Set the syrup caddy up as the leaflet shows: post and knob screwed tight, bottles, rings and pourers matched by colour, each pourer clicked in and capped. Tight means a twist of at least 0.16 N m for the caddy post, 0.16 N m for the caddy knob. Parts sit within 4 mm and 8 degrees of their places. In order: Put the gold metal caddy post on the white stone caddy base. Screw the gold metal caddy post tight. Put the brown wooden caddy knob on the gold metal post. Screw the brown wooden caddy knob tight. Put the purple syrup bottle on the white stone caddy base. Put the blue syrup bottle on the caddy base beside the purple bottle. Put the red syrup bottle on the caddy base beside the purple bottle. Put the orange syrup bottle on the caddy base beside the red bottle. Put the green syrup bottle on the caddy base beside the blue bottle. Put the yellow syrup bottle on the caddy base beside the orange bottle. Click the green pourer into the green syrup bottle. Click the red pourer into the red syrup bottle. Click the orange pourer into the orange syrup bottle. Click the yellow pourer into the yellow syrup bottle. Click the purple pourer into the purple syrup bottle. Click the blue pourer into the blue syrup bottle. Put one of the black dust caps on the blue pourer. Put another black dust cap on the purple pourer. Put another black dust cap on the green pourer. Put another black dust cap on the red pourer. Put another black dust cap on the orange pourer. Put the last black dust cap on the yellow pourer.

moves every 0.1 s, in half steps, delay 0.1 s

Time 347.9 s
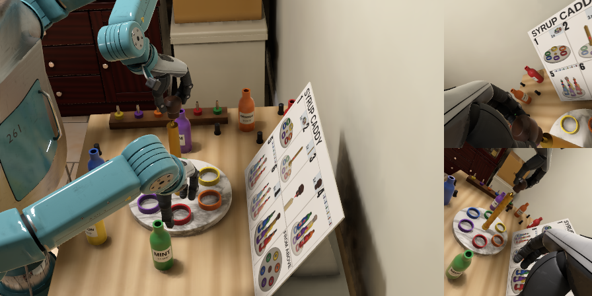C539 R474692445500600500534500594059t515510624i521584625m504584625e407655388 L468684513493600506432500427033t516478624i524429625m506430625e456622563

L499500493500498500500t501490498i499506499m500503499e495490491
hold
hold
hold
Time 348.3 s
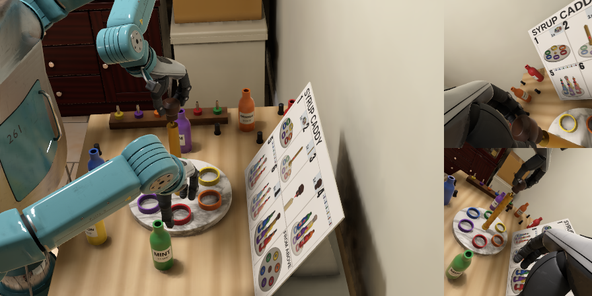C539 R474692445500600500534500594059t515510624i521584625m504584625e407655388 L467684512493600506433500426033t515478624i524428625m506430625e455620561

hold
hold
L499502502498500499500e496494500
L499506502
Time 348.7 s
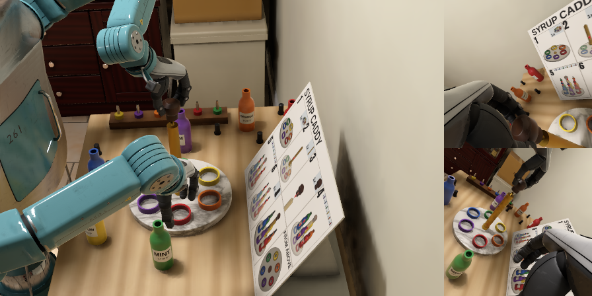C539 R474692445500600500534500594059t515510624i521584625m504584625e408656388 L467684512493600506433500426033t515478624i524428625m506430625e455620561

L497508503499500497500e494486499
L497506501
L497506501499500497500e491484496
L499508502
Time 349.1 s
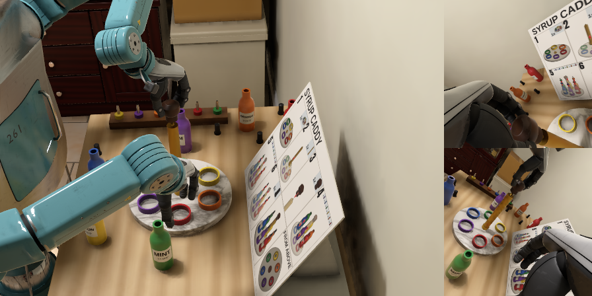C539 R474692445500600500534500594059t515510624i521584625m504584625e408656388 L467686513494600505433500426033t515478624i524428625m506430625e454617560

L502506501e491486496
L502506501
L500506500e492486494
L502508501
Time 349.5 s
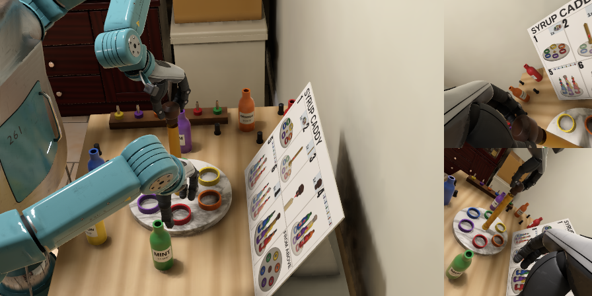C539 R474692445500600500534500594059t515510624i521584625m504584625e408656388 L467687513495600505433500426033t515478624i524429625m506430625e452614560

L500506500t500490498e493486492
L499506502
Lt500488498e494490495
Lt500490498
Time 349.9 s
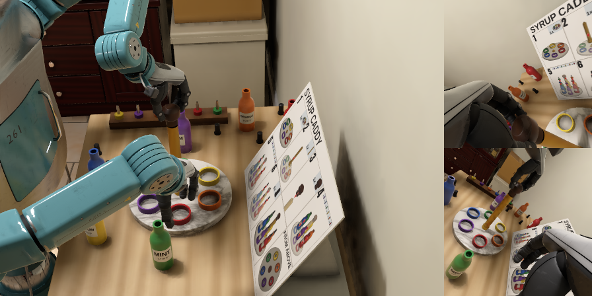C539 R474692445500600500534500594059t515510624i521584625m504584625e407656388 L467688512495600505433500426033t515478624i524429625m506430624e451613558

Lt500488498
Lt500486497i499507498m500504499
Lt501485497i499508499
L501502503500504500500
L501502503500512500500
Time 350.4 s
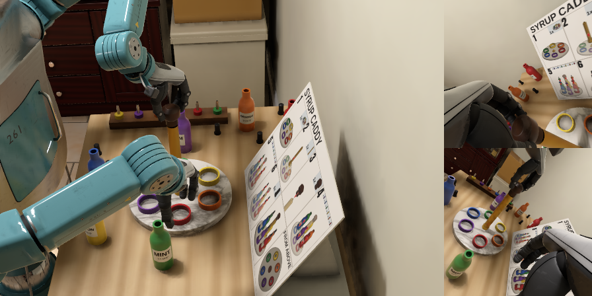C539 R474692445500600500534500594059t515510624i521584625m504584625e408656388 L467688512495600505432500426033t516478624i524429625m506431624e451612558

L501502503500522500500
L501502503500530500500
L499502502500536500500
L499502502500540500500
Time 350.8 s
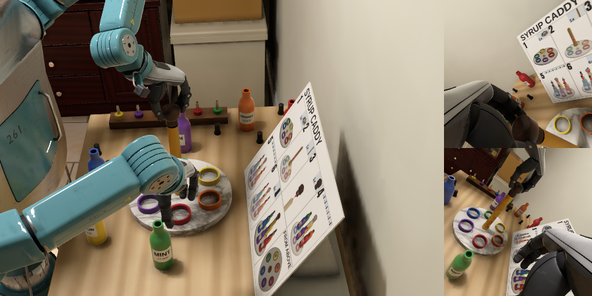C539 R474692445500600500534500594059t515510624i521584625m504584625e408656388 L467688512496600506421500439033t516478624i524429626m506431624e451611561

L499502502500540500500
L501504503500538500500
L501504503500538500500t499485497i499508498
L499502502500540500500e495498535
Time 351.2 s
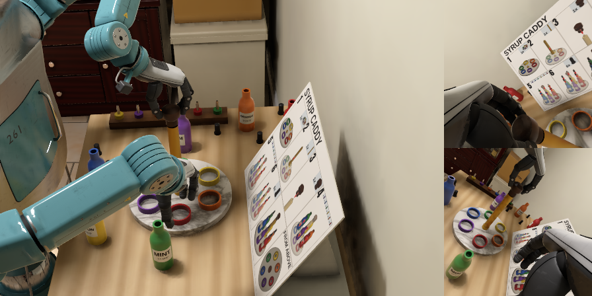C539 R474692445500600500534500594059t515510624i521584625m504584625e408656388 L467688513498600507407501464033t516478624i524429626m506431624e451611567

L499502502499540502500
L501504503499540502500
L501504503500540500500
L501504503500540500500
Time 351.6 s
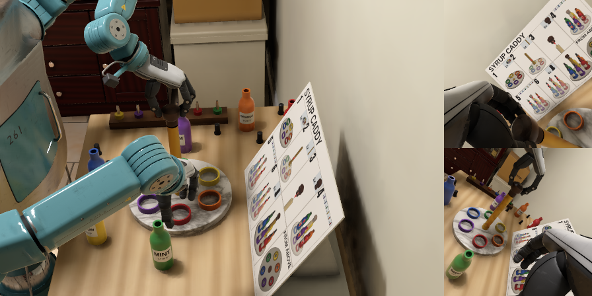C539 R474692445500600500534500594059t515510624i521584625m504584625e408656388 L467688513500600507400500492033t515478624i524429626m506431625e450612574

L501504503502538501500
L501502503500538500500e493508539
L501502503500540500500
L499502502500540500500
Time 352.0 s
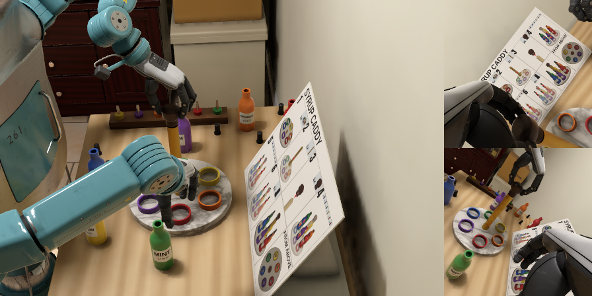C539 R474692445500600500534500594059t515510624i521584625m504584625e408656388 L467688513502600507402501520033t515477624i524429626m506431625e449613582

L499502502500540500500
L501502503500540500500
L501502503500538500500
L501502503500538500500e490514535
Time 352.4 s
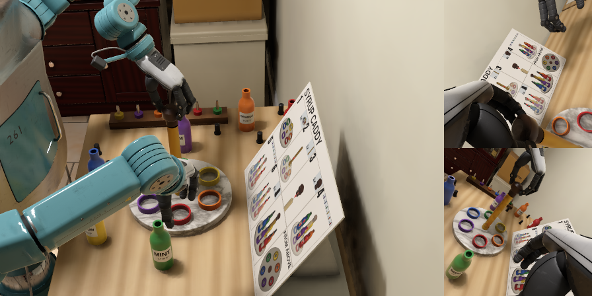C539 R474692445500600500534500594059t515510624i521584625m504584625e408656388 L467688513504600506412501547033t515477624i524428626m506430625e448617591

L502502501499540502500
L502502501499540502500
L501502503500540500500
L501502503500538500500
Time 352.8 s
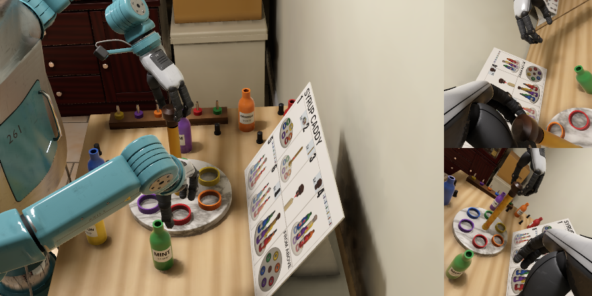C539 R474692445500600500534500594059t515510624i521584625m504584625e407656388 L467688513505600505428500570033t515477624i524428626m506430625e446620598

L502502501500530500500
L502502501500516500500
hold
hold
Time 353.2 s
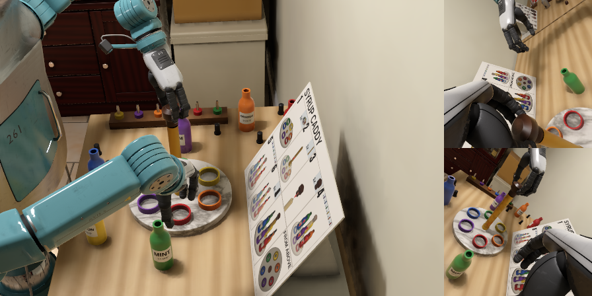C539 R474692445500600500534500594059t515510624i521584625m504584625e408656388 L467688513506600504441501581033t515477624i524428626m506430625e445623602

L501502503500516500500
L501504503500532500500
L501504503500538500500
L502502501500538500500e498508508
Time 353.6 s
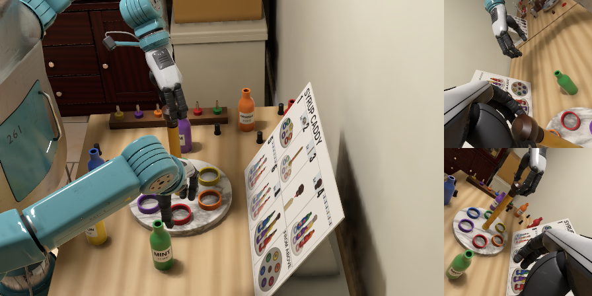C539 R474692445500600500534500594059t515510624i521584625m504584625e408656388 L467688514507600503454501589033t515477624i524428626m506430625e444624604

L502502501502538501500
L501502503502538501500
L502502501500540500500
L502502501500540500500
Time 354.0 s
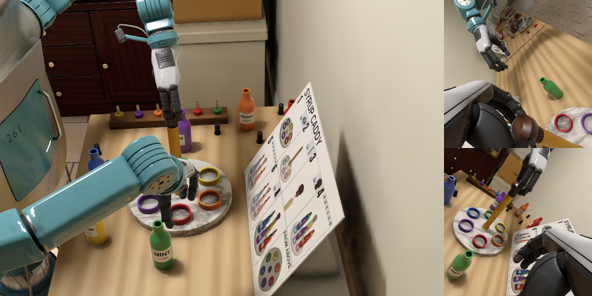C539 R474692445500600500534500594059t515510624i521584625m504584625e407655388 L467688514507600501480500598033t515477624i524428626m506430625e445626605

L502502501500538500500
L502504501500538500500
L502502501500540500500
L502502501502540501500
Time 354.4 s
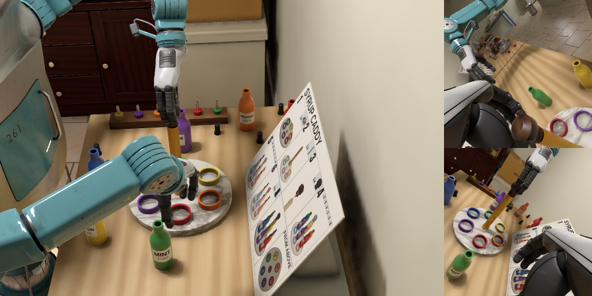C539 R474692445500600500534500594059t515510624i521584625m504584625e407655388 L467688514507600499508501600033t515477624i524428626m506430625e447632605

L502502501502540501500
L502502501500538500500
Re501500498 L502502501500538500500e516510481
L502502501500540500500
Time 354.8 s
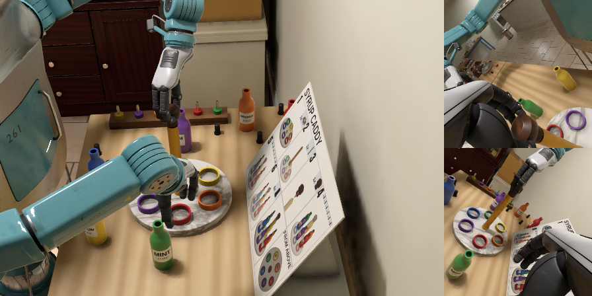C539 R474692445500600500534500594059t515510624i521584625m504584625e407655388 L468688514507600497536501593033t515476624i524428626m506430625e450636602

L502502501502540501500
L499502502502538501500
L499502502501538498500
L502502501501540498500
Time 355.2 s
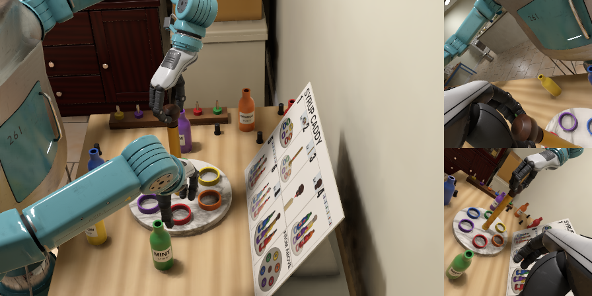C539 R474692445500600500534500594059t515510624i521584625m504584625e408655388 L468688513505600495561501580033t514476624i524428626m506429625e453639597

L502502501500540500500e515500467
L502502501502538501500
L502502501502538501500
L502502501500538500500
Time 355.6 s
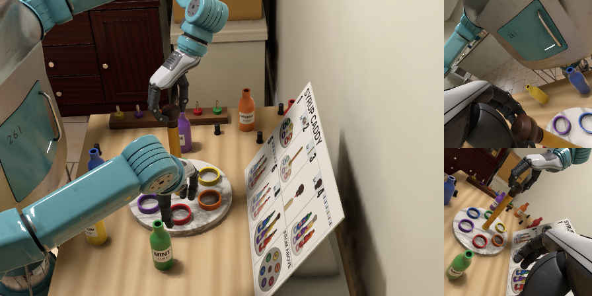C539 R474692445500600500534500594059t515510624i521584625m504584625e407655388 L468688513504600494581501559033t514476624i524428626m506429625e456639591

L502502501501530498500
L502502501501522498500
hold
L502502501500504500500
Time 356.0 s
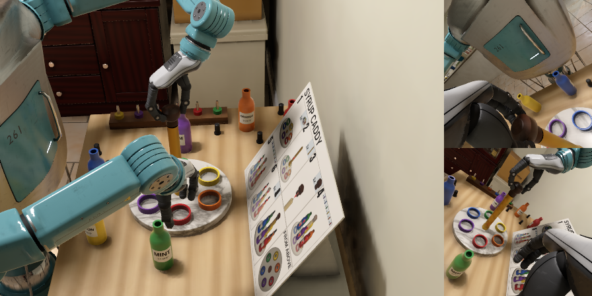C539 R474692445500600500534500594059t515510624i521584625m504584625e408655388 L468688513503600493591501542033t514476624i524428626m506429625e459641585

hold
Lt502487497i499510498
hold
Lt501494499i500505499m500503500
Lt499500500i499500500m500501500
Lt500501500i500499500m500499500
Lt500502500i500498500m500498500
L502500501t500502500i500498500m500498500
Lt500503500i500498500m500497500
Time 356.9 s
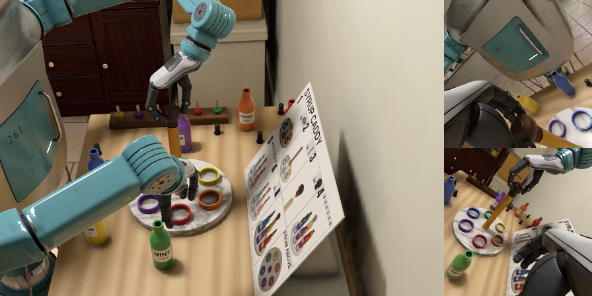C539 R474692445500600500534500594059t515510624i521584625m504584625e408655388 L468689513502600493591501541037t514478624i524425626m506427625e459641585

Lt500509500i500492500m500491500
Lt501512500i500489499m500486499
Li500492500m500491500
Lt501506500
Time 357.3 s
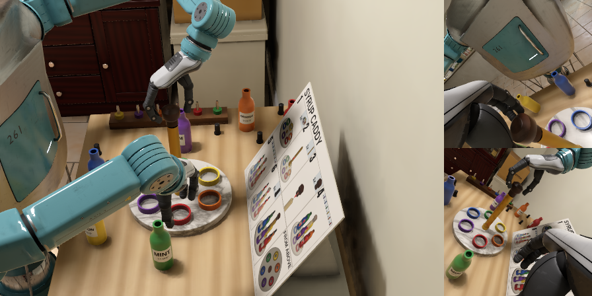C539 R474692445500600500534500594059t515510624i521584625m504584625e408655388 L469688513503600493591501541056t514488624i524416625m506416625e459641585

hold
hold
L500500500505500503500
L497500501514500504500
L498500499514490504500
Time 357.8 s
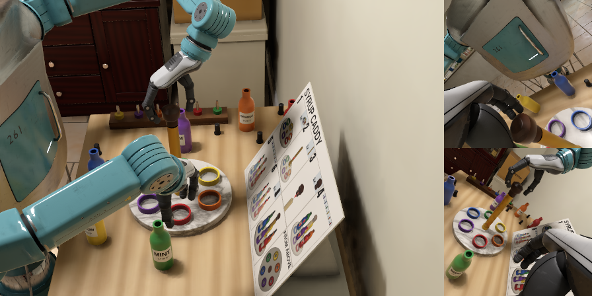C539 R474692445500600500534500594059t515510624i521584625m504584625e407655388 L468688514501600496591500541062t515491624i524415626m506415625e459640583

L498500499507470503500e492488516
L499502502502446501500
L498500504500422500500
Re501500498 L499502502500408500500e465486576
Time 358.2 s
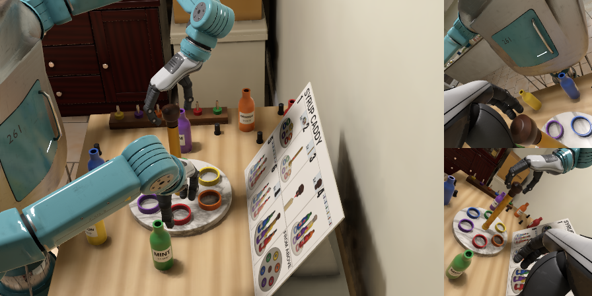C539 R474692445500600500534500594059t515510624i521584625m504584625e407655388 L468688514500600501581499559062t515491624i524415626m506415625e458639587

R500500500e502506501 L500500500498404499500
L500500500498406499500
L500498500498406499500
L500500500498412499500e463450527
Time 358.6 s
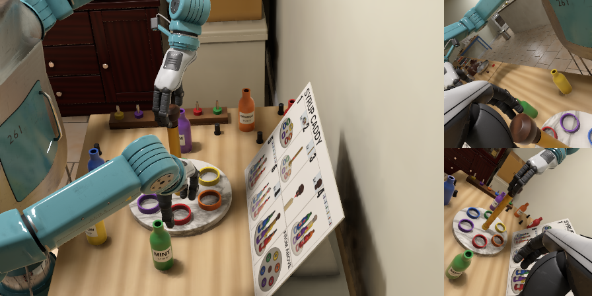C539 R475692445500600500534500594059t515510624i521584625m504584625e408656388 L467689514500600501525499597062t515491624i524415626m506415625e450634601

L501498498497420501500e466434506
L498498499499426502500
L498498499500428500500e487460490
L498500499500428500500e504496491
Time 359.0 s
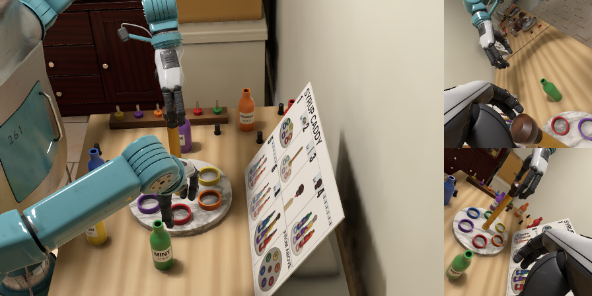C539 R474692445500600500534500594059t515510624i521584625m504584625e408656388 L467689513499600501466499594062t515491624i524415626m506415625e443622604

L501500498500426500500e516508483
L503500499500416500500
L503498499498408499500
L500498500498404499500
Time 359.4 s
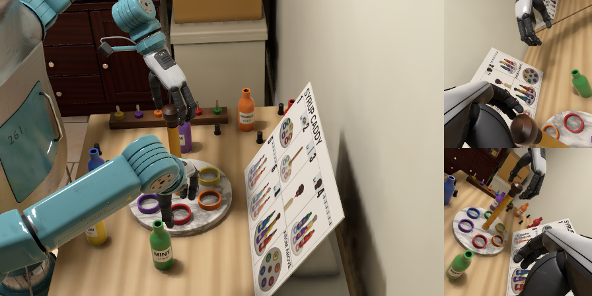C539 R475692445500600500534500594059t515510624i521584625m504584625e408656388 L467689513499600501421499562062t515491624i524415626m506415625e446620599

L500500500500402500500e519460401
L500502500502402501500
L498500499502402501500
L498500499500402500500e508484402
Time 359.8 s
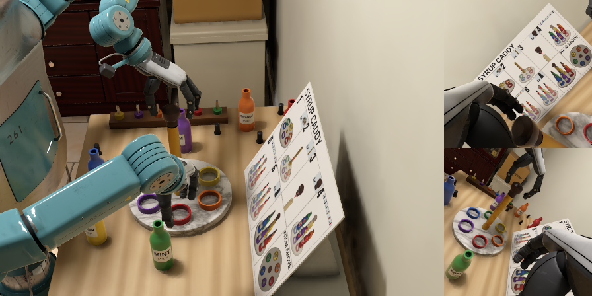C539 R474692445500600500534500594059t515510624i521584625m504584625e408656388 L467688513499600499400499496062t515491624i524415626m506415625e449613580

L500502500500406500500
L498502499502422501500e495488429
L498500499502444501500t500496500i500501500m500503500
L500498500500470500500t500494500i500504500m500505500
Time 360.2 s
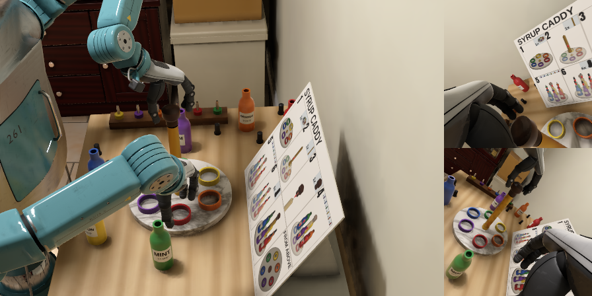C539 R474692445500600500534500594059t515510624i521584625m504584625e408656388 L467689512500600499423499436062t515491624i524415626m506415625e450611563

L501500503500490500500t500495500m500505500
Li500504500
Li499500500m500501500
Lt500494500i499502500m500503500
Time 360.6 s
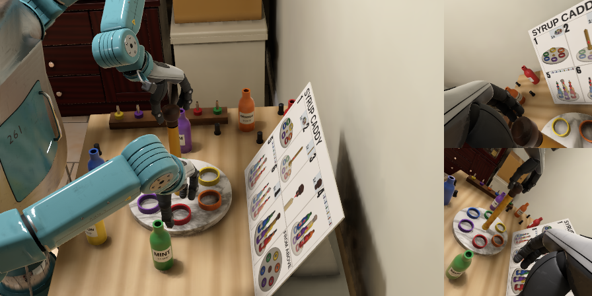C539 R474692445500600500534500594059t515510624i521584625m504584625e408656388 L468688512500600499433500426052t515486624i524419626m506420625e450610560

Lt500496500i500505500m500505500
Lt500496500m500505500
Lt500496500i500505500m500505500
Li500506500m500505500
Lt500501500i500506500m500505500
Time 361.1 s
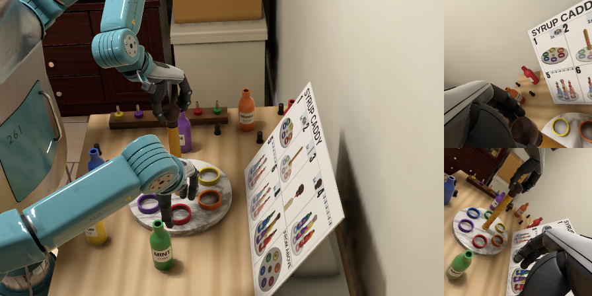C539 R474692445500600500534500594059t515510624i521584625m504584625e408656388 L468688512500600499432500426043t515482624i524424626m506425625e450610560

Lt500502500i500506500m500505500
Li500506500m500505500
Li500507500m500505500
Lt500499500i500502500m500501500
Lt500492499i499504499m500502499
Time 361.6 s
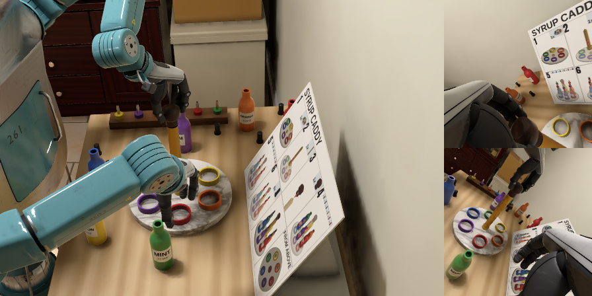C539 R474692445500600500534500594059t515510624i521584625m504584625e408656388 L468688513500600499433500426036t515483625i524432626m506432626e450610560

Lt501486498i499506498m500505498
Lt501483497i499509497m500507497
hold
L500500500500504500500t501483497i499510497m500509497
L500500500500512500500
L500500500500522500500
